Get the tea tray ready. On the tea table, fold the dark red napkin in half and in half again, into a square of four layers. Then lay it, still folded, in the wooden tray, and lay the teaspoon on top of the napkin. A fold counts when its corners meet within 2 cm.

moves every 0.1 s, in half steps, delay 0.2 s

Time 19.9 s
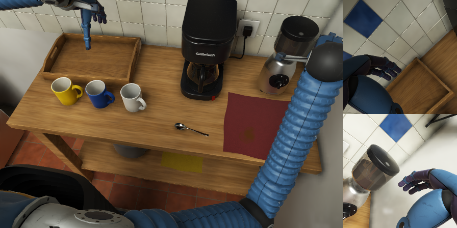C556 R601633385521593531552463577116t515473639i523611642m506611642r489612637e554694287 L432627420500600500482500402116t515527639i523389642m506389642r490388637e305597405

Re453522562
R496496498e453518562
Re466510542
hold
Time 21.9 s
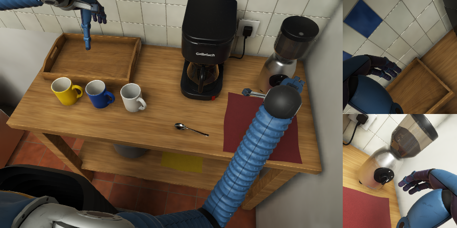C556 R585669374516597520562474574116t515473639i523611642m506611642r489612637e522719286 L432627420500600500482500402116t515527639i523389642m506389642r490388637e305597405

R484580490484510514500
R490574494484510514500
R494562496488506510500
R494546498492504508500
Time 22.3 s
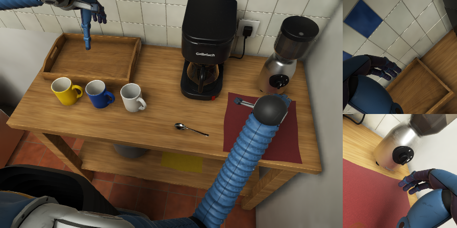C556 R580688371508599508569489572116t515473639i523611642m506611642r489612637e514725280 L432627420500600500482500402116t515527639i523389642m506389642r490388637e306597405

R496530498
R498516498498500502500
R498506498
hold
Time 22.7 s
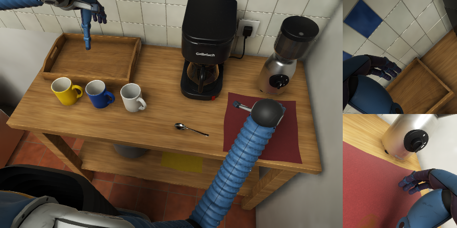C556 R580697371503600503571496570116t515473639i523611642m506611642r489612637e511726278 L432627420500600500482500402116t515527639i523389642m506389642r490388637e306597405

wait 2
R498496498
R498498498
R498500498
R498502498
R498502498
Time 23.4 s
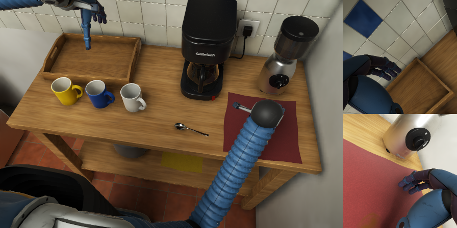C556 R580698371502600503571497570116t515473639i523611642m506611642r489612637e510727277 L432627420500600500482500402116t515527639i523389642m506389642r490388637e306597405

R498500500
R498500500
R498500498
R498500498
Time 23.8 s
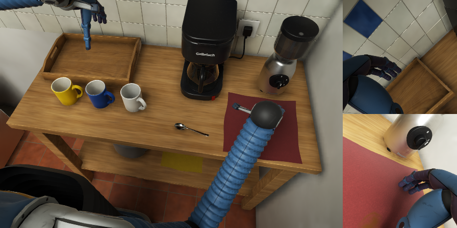C556 R580699370502600503571497570116t515473639i523611642m506611642r489612637e510727276 L432627420500600500482500402116t515527639i523389642m506389642r490388637e306597405

hold
hold
hold
R498496498
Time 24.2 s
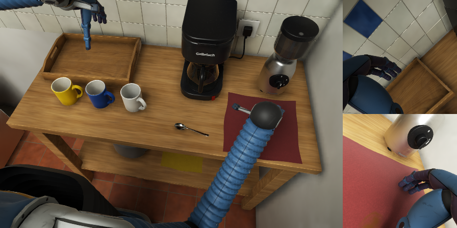C556 R580700371502600503571497570116t515473639i523611642m506611642r489612637e509727276 L432627420500600500482500402116t515527639i523389642m506389642r490388637e306597405

R498498498
R498500498
R498502498
R498502498
hold
R498502498500500498500
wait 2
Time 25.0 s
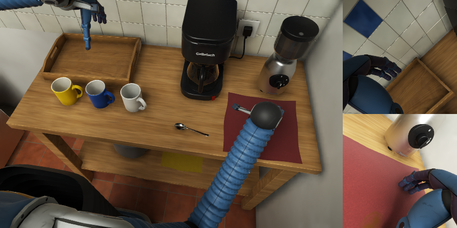C556 R580701370502600502571497570116t515472639i523611642m506611642r489612637e509727276 L432627420500600500482500402116t515527639i523389642m506389642r490388637e306597406

R496500496
R490500494
R484500488t500501500
R478500480
R472500474t500502501
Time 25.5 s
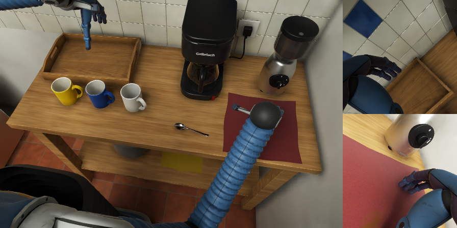C556 R579701370502600502571497570116t515472638i523611642m506611642r489612637e509727276 L432627420500600500482500402116t515527639i523389642m506389642r490388637e306597406

R470500474
R472502476t501501501
R474502476
R478502480
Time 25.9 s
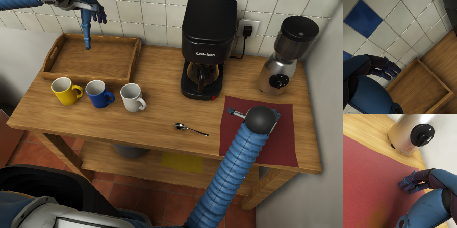C556 R575700366502600502571497570116t515474639i523611642m506611642r489612637e506729272 L432627420500600500482500402116t515527639i523389642m506389642r490388637e306597406

R484502486
R490500490
hold
hold
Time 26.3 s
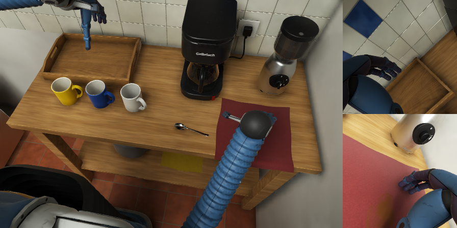C556 R571701362502600502571497570116t515473639i523611642m506611642r489612637e503730269 L432627420500600500482500402116t515527639i523389642m506389642r490388637e306597406

hold
hold
Rt500499500m500499500
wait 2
R498486496502500498500t500503501i500497500m500497500r500497500 L508498484502504500500t500498501i500503500m500503500r500503500
R502468492504500498500t500507503i500494500m500493500r500494500 L522502468504508498500t500495502i500506500m500506500r500506500
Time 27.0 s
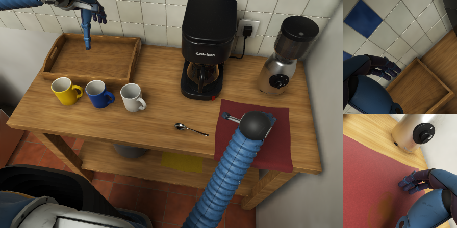C556 R570701362502600502571497570116t515472638i523611642m506611642r489612637e503730269 L432627420500600500482500402116t515527639i523389642m506389642r490388637e306597406

R516450478506500494500t500509503i500491500m500491500r500491500 L541510444506514496500t500492502i500509500m500509500r500509500
R526442466506502494500t500510502i500490500m500490500r500490500 L555518427508520496500t500490502i500510500m500510500r500510500
R520460470506502496500t500509502i500490500m500490500r500490500 L561524417510522496500t500490502i500510500m500511500r500510500e550510513
R510480484t500509502i500490500m500490500r500490500e506500500 L561530417510522496500t500492502i500510500m500511500r500510500e554512513
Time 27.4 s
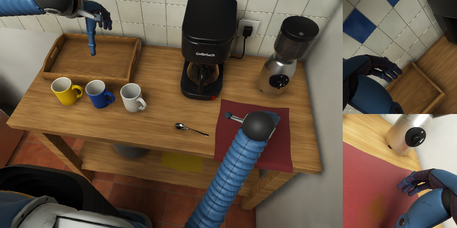C556 R573694359505600504571493570108t515480641i523603642m506603642r490604637e505730269 L438629412501600503475503403108t515520641i523397642m506397642r490396637e309598407

R504492492500500498500t500512500i500490500m500489500r500489500e500500494 L559532419508522494500t500491500i500510500m500510500r500511500e558518511
R502492494500500498500t499511499i500489500m500489500r500489500 L559530419508522494500i500511500m500510500r500511500
R502494492t499508498i500489500m500489500r500489500 L559532417508522494500t500495499i500511500m500510500r500511500
R502496492502500498500t500502499i500489500m500490500r500490500 L561536417508524494500t499495500i500511500m500511500r500510500
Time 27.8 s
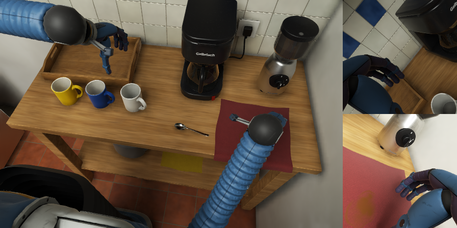C556 R575690356506600506571491569079t516495643i523589642m506589642r490589637e508729269 L452635396505599509460511409082t515508643i523411642m506411642r490411637e321600409

R506492488t500501500i500495500m500495500r500495500 L561532419508524494500t500492498i500505500m500505500r500505500e572522505
R510492484502500498500i500496500m500496500r500496500 L561532419508522496500t500491499i500504500m500504500r500504500e578514503
R516490474504502496500 L561534419508522494500t500493501m500502500e576518501
R520488464506502494500t500505499 L563536421508522494500t500496501
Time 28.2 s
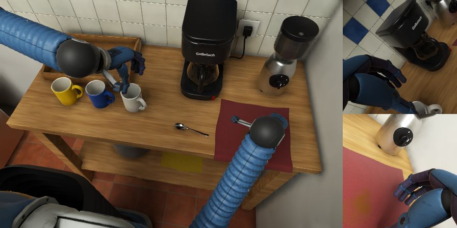C556 R577690354507599507571490569067t514496646i523578642m506578642r490579637e508729267 L465643379511598514446518418064t515501642i523422642m506422642r490421637e335604410

R522492456506502492500t500504500 L563542427508520494500t500497501i500502500
R520494454506504492500t500505501 L565544431508518492500t500490502i500506499m500503499
R520496452508504492500t500505501 L567546435508518492500t500498500i500499500m500501500e578536491
R518496454508504490500t500507502i500496500m500498500 L567550437506518492500t500496501i500501500m500502500e580534485
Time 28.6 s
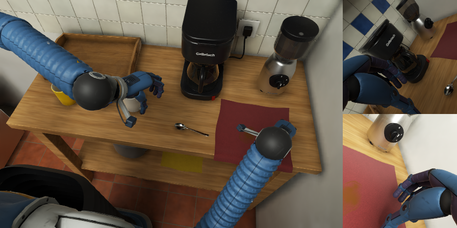C556 R582689347512599511572484568059t515502643i523576642m506576642r490577637e507729262 L479652363516597518435525428055t515495644i523425642m506424642r490423637e352608410

R510498466506504492500t501521503i499488498m500494499 L569552439506516492500t500503499i500497501m500499501e580534483
R504496480t500501499i500501500m500501500 L569552441506514490500m500499500e574552481
R502498484502502498500 L569554445508514490500i500498500e566602473
R504498478504502496500m500503501 L569556447508514490500e556652461
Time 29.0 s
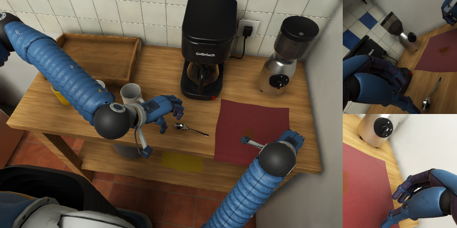C556 R585689340517597516573477565038t515517646i522568641m506572641r490577637e503731255 L494663350524595521429531438052t515492644i523425642m506425642r490423637e368615407

R506504458508506490500 L569558447506514490500e549678444
R509510440514508482500t500497500e447510419 L571560451506514490500e539678432
R501516432518510478500e437502371 L570560459508512488500e531672422
R497520436520510476500e436492353 L570564465508512488500e521664412
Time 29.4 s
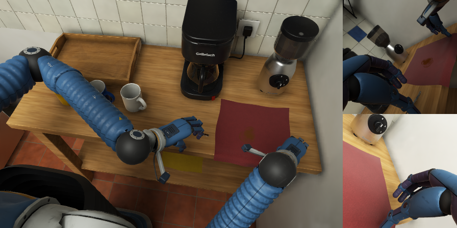C556 R587690334522596519573471561052t515509644i523576642m506576642r490577637e498732251 L509675339532592522425539447054t515493644i523424642m506424642r490423637e381642399

R493518450516510478500e437490383 L566564473508510488500e513648410
R492514468512506484500e447490423 L558558481506508488500e509626412
R492506484508504490500e472490452 L542544488504506490500e503594428
R496502492e494490464 L526528494504504494500e502554456
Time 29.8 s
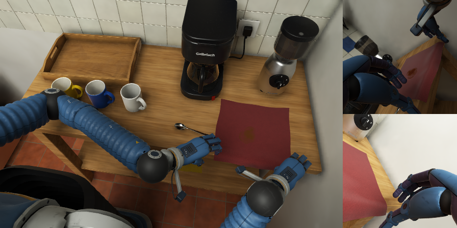C556 R587694323538588528571453552054t515506644i523576642m506576642r490577637e485732226 L524688332540589524424546455054t515493644i523424642m506424642r490423637e385674382

R498496500500500500500e500500500 L498496500500500500500
hold
hold
hold
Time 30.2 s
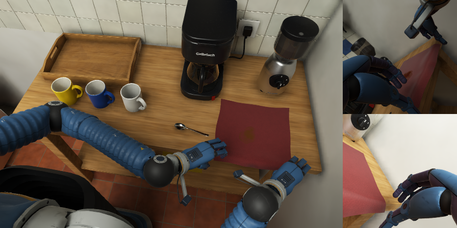C556 R587694322541587529570450550054t515506644i523576642m506576642r490577637e482730220 L528691332542587524424549456054t515493644i523424642m506424642r490423637e386684375

R498496496
L498498498
R498490498 L498492498
R498476500e498484504 L498478498e502482498
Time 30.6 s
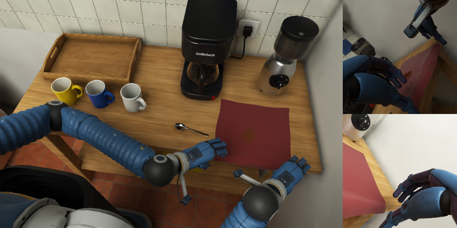C556 R587694321540587529570450551054t515506644i523576642m506576642r490577637e482731220 L528691332542587525424549456054t515493644i523424642m506424642r490423637e386684375

R498460500e496466506 L498458500e502460498
R498444500e496452506 L498444500e502446498
R496442498e500452506 L496442498e502448498
R498446498e500456504 L496446498e504452498
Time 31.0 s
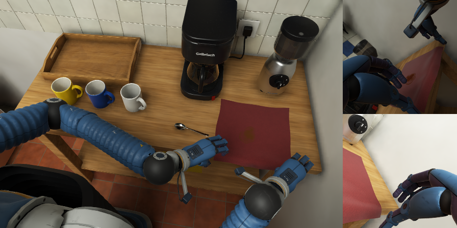C556 R587688322540587530570450551054t515506644i523576642m506576642r490577637e482728221 L528685332542587525424549456054t515493644i523424642m506424642r490423637e386680375

R498454498e498458502 L498454498e502456498
R498458498e496458502 L498460498e502458496
R498466498e488460500 L498468498e500460496
R498480498e488472498 L498480498e500474496
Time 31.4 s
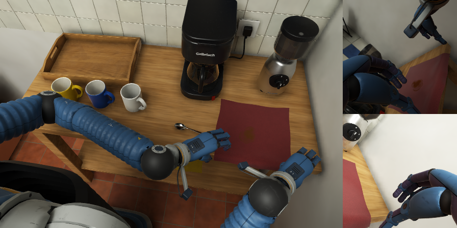C556 R587678322540587529570450551054t515506644i523576642m506576642r490577637e482718223 L528675332542587524424549456054t515493644i523424642m506424642r490423637e386669375

hold
hold
hold
hold
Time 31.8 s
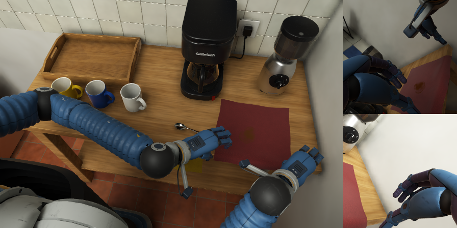C556 R587675321540587529570450551054t515506644i523576642m506576642r490577637e480712222 L528673332542587525424549456054t515493644i523424642m506424642r490423637e385664374

hold
R496506498e494498488 L498508498502500498500e494530478
R494522498502502496500e486494470 L498526498502500496500e486556458
R492542498504504494500e479486444 L498552496502498494500e477574446
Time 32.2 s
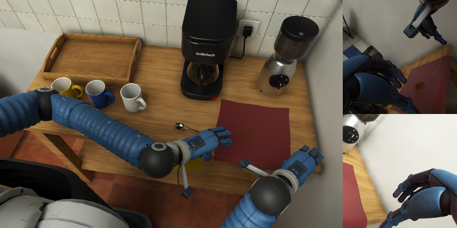C556 R587675322540587529570450551054t515506644i523576642m506576642r490577637e480713223 L528673332542587525424549457054t515493644i523424642m506424642r490423637e385664375

R488558498504504494500e477480428 L498570494504498492500e471584432
R488568496504504494500e477476426 L500580494506498490500e469576436
R490570496506506492500e477476434 L502582496506498490500e467572432
R492570500508506488500e471480448 L502578498508498486500e465572426
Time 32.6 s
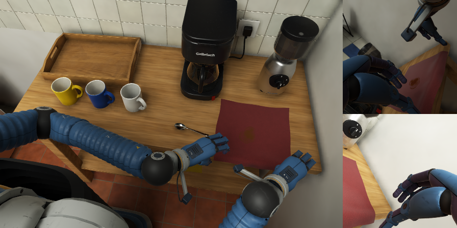C556 R586686321544585530570447548054t515506644i523576642m506576642r490577637e476710213 L529685332545585527427553457054t515493644i523424642m506424642r490423637e380678364

R496568504510504484500e462488466 L502572502510498482500
R504558510512500482500e452504500 L508558510512498480500
R512544516512500482500e450516529 L516542518512498480500e483540448
R520524524510500486500 L522524524508500486500e493538442
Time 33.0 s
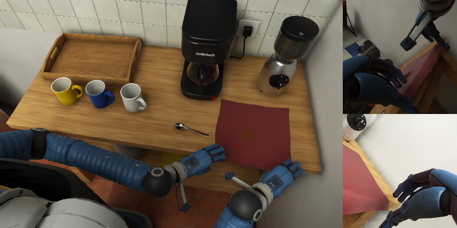C556 R586700322553578533566438542054t515506644i523576642m506576642r490577637e470706202 L530701332553578532433562459054t515493644i523424642m506424642r490423637e372692351

R524508528 L524508528e506520464
R526498528 L526498528e518498494
R524496526 L522498526502500498500e520492506
R516494518 L516494518
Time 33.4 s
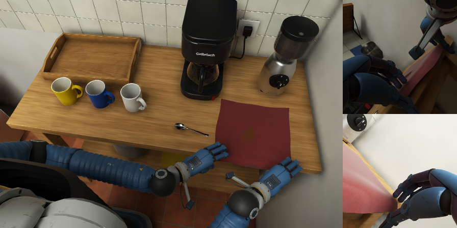C556 R591705327558572537561431539054t515506644i523576642m506576642r490577637e464709209 L535705338559572536438569462054t515493644i523424642m506424642r490423637e370698342

R506494510 L508494510
R500492504 L502494502
hold
hold
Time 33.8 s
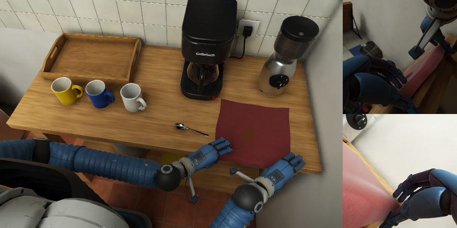C556 R594705331558572537561431539054t515506644i523576642m506576642r490577637e469711213 L539705341559572537439570463054t515493644i523424642m506424642r490423637e373697344

hold
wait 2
L498492498
hold
hold
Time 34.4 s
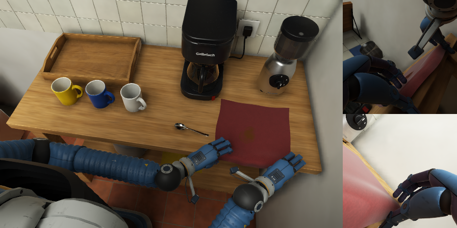C556 R594705331558572537561431539054t515506644i523576642m506576642r490577637e469711213 L539705341560572537439570463054t515493644i523424642m506424642r490423637e373697343

L496496498
hold
hold
Ri500499500m500499500r500499500 L498494498t500499500i500501500m500501500r500501500
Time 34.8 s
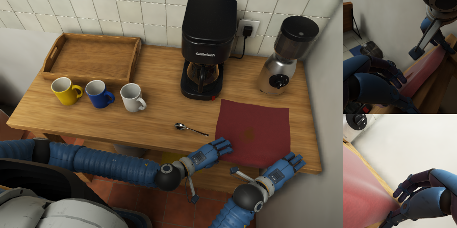C556 R594705331558572537561431539054t515506644i523576642m506576642r490577637e469711213 L539705341560572536439570463054t515493644i523424642m506424642r490423637e373696344

R496494498t500504500i500495500m500495500r500495500 L496492496t500496500i500505500m500504500r500505500
R494492496500500498500m500495500 L494492496t500495500m500505500
R494492496t500504500i500495500m500495500r500495500 L494494496t500495500i500505500m500505500r500505500
R494492496t500505500i500495500m500495500r500495500 L494494498t500495500i500505500m500505500r500505500
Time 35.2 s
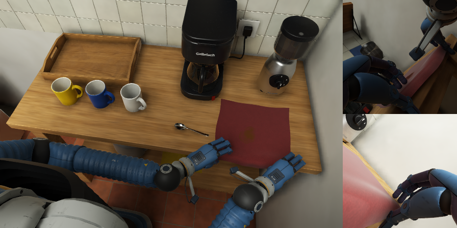C556 R594705331558572537561431539049t515508644i523573642m506572642r490574637e469711213 L538704341560572536439570463048t515490644i523427642m506427642r490426637e373697344

R494492496t500505500i500495500m500495500r500495500 L494494498t500495500i500505500m500505500r500505500
R494494496t500505500i500495500m500495500r500495500 L494492498t499495500i500505500m500505500r500505500
R494494496t500505500i500495500m500495500r500495500 L494492496t499495500i500505500m500505500r500505500
R494492498t500505500i500495500m500495500r500495500 L494494496t500495500i500505500m500505500r500505500
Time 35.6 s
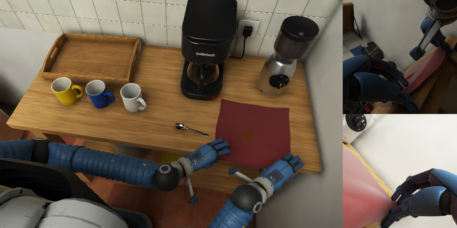C556 R593704330559572537560430539036t515516644i523566642m506566642r490567637e468711212 L537704341560572536439570463034t515483644i523433642m506434642r490433637e372697344

R494492498t500505500i500495500m500495500r500495500 L494494496t500495500i500505500m500505500r500505500
R494492496t500505500i500495500m500495500r500495500 L494492496t500495500i500505500m500505500r500505500
R494492496t500505500i500495500m500495500r500495500 L494492496t500495500i500505500m500505500r500505500
R494492496t500505500i500495500m500495500r500495500 L494494498t500495500i500505500m500505500r500505500
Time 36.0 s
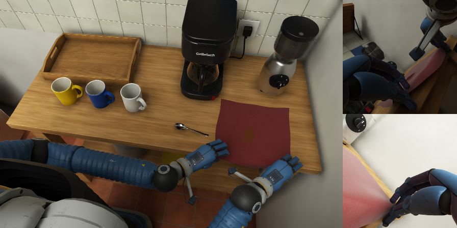C556 R592704330559572537560430539023t515522644i523560642m506560642r490561637e468711212 L537703340560572536439570463022t515477644i523440642m506440642r490439637e372697344

R494494496t500505500i500495500m500495500r500495500 L494494498t500496500i500505500m500505500r500505500
R494494496t500504500i500495500m500495500r500495500 L494494496t500496500i500505500m500505500r500505500
R494492496t500504500i500494500m500494500r500495500 L494494496t500496500i500506500m500505500r500505500
R494494496t500504499i500494499m500494499r500495500 L494494496i500506500m500505500r500505500
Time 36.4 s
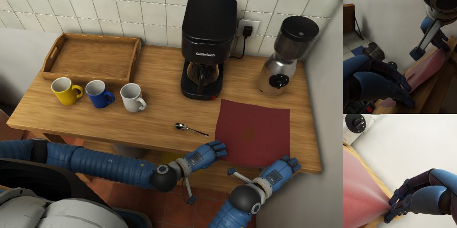C556 R591703330559572537560430539011t515528644i523554643m506554643r490554637e467710211 L536702340560572536439570463010t515471644i523446643m506446642r490446637e371697344

R494494496i500493499m500494499r500495500 L494494498t500497499i500507499m500505500r500505500
R494494496t500504499i499493499m500495499r500495500 L494494498498500502500i500508499m500506499r500505500
R494494498t500505499i499498499m500495500r500495500 L494494498t500496499i499508499m500506499r500505500
R496496498t500501500m500495500r500495500 Lt500498500i498505498m500503498r500505500
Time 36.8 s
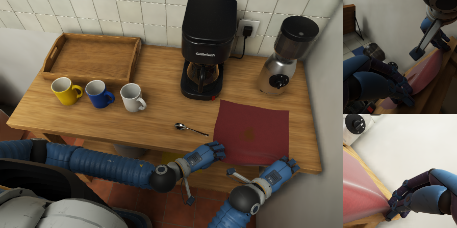C556 R590702329559572537560430539002t515531644i524550643m506547642r490548638e466710211 L535702339560572536439570463005t514470644i524450643m506450643r490452638e370697344

Rt500505500i498492497m500499499 Lt501491500i497507497m500504498
Rt501510499i498488496m500499498 L498498498t501486499i497510495m500506497
Rt501516499i497487496m500498498 Lt501484499i498510495e504496502
hold
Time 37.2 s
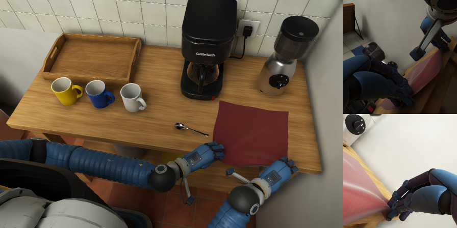C556 R590702329559572537560430539000t514532644i524550643m506543642r490542638e466710211 L535701339559572536438569462002t514469644i523453644m506451643r490457638e370697344

hold
hold
hold
hold
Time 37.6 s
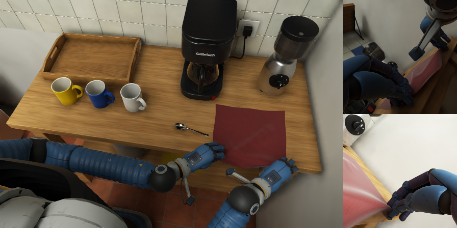C556 R590701329559572538560430539000t514534644i523549644m506544642r490542638e466710211 L535701339559572536438569462001t515468644i524454643m507451644r490458638e371696344

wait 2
R500488500 L498486500498498500500
R500472500498502498500 L498470502494498502500
R500452500496502498500 L496448502488498504500e516484516
R500434500494504496500e540498500 L496430502482498504500e522478524
R502424500494504496500e566488485 L496422502480498506500e530468536
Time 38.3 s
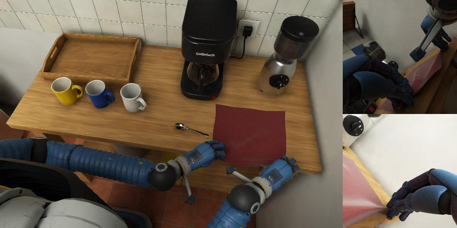C556 R590698329560572536560430539000t514535644i523547643m506544642r490542638e467710211 L535698339558574534438567459001t515468644i524454643m507451644r490458638e371696344

R502422502494504496500e590476467 L496422504480498506500e533450556
R502426502494504496500e596468463 L496424504482498506500e533440564
R500434502494504498500e574478483 L496432504484498506500e531432568
R500450500496502498500e544490498 L496450502488498504500e525440556
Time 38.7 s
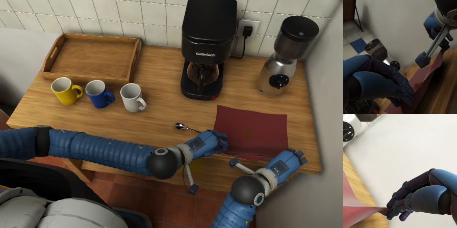C556 R591684329562572532560431540000t514535644i523547643m506543642r490542638e479708207 L534683340555580524437559449001t515467644i525453643m507450644r490458638e376689352

R498464500e524496504 L496466500492498504500t501487498m499507496e520456540
Re512498502 L496482498e512478518
L496490498
Lt502486499i496510496m500507497
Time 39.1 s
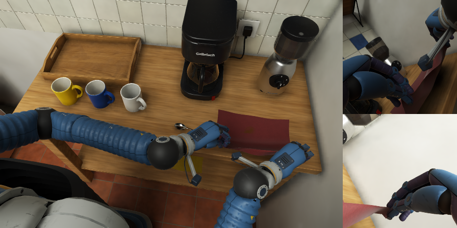C556 R591675329563572529559431541000t514535644i523547643m506544642r490542638e489705206 L534675340552583518436552444000t514465644i524454643m506452643r490458638e381678364

hold
hold
hold
hold
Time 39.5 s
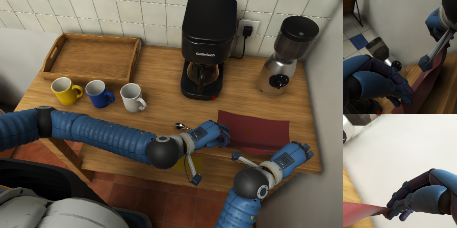C556 R591675329563572529559431541000t514535644i523547643m506544642r490542638e490705206 L534675340552584518436552444000t514465644i523454643m506452643r490458638e381677365

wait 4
Re488510516
Re460526542
Re439536563
R498494500e433536573
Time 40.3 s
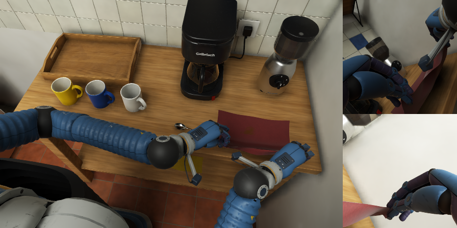C556 R591675329563572529559431541000t514535644i523547643m506544642r490542638e489705207 L534675340552584518436552444000t514465644i523454643m506452643r490458638e381677365

Re433534577
Re435530579
Re439526579
Re441520581
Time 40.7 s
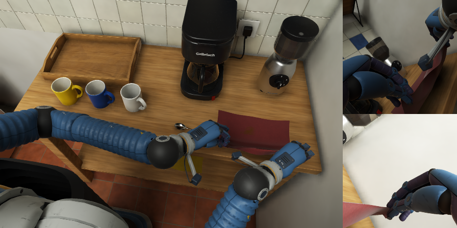C556 R591675330563572529559431541000t514535644i523547643m506544642r490542638e476713221 L534675340552583518436552444000t514465644i523454643m506452643r490458638e381677365

Re445516581
hold
hold
Re496502508
